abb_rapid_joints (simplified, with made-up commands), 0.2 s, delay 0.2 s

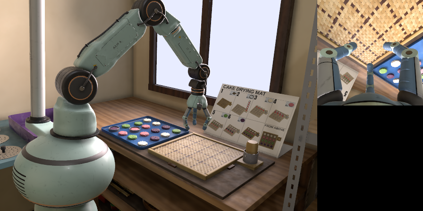R joints 12 38 96 2 41 -119, 515 -112 928, 0 0 -100, -26 96 0, 68, tips 0 -42 146, 36 21 146, -36 21 146. Torso joints 315. Base. Camera -440 -858 1349, 67 70 -26, 73 -69 2
MoveAbsJ [12.1,37.7,96.5,1.6,41.1,-118.6], v10, fine, tool0;
g_MoveTo 68.1;
Set_thumb [0.0,-42.3,146.4];
Set_index [36.1,21.5,146.4];
Set_middle [-36.3,21.0,146.4];
Set_torso [314.6];
Set_base [0.0,0.0,0.0];

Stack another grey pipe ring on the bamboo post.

MoveAbsJ [1.5,35.8,103.5,0.6,36.3,-107.2], v300, fine, tool0;
g_MoveTo 68.4;
Set_thumb [0.0,-42.7,146.4];
Set_index [35.9,21.4,146.4];
Set_middle [-36.6,21.2,146.4];
Set_base [-0.1,0.0,0.0];
